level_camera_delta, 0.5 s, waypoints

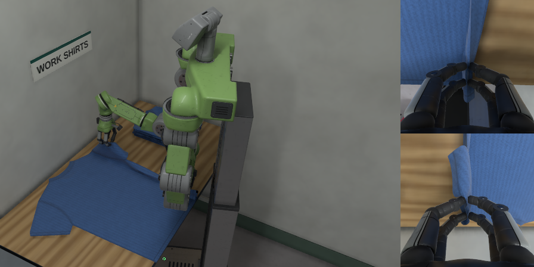R -360 1262 1579, 0 100 1, -40 1 -92, 0, tips 18 -8 144, 18 7 144, -18 8 144, -18 -8 144. L 48 1346 1369, 0 100 0, 40 0 92, 0, tips 18 9 145, 18 -8 144, -18 -8 144, -18 8 144. Base. Camera 2195, 5 59 80, 100 -9 0

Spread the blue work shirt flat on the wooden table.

R468500427499500500500t500525484i500464475m500464475r500536475 L490498477499500500499t500474483i500536475m500536475r500464475
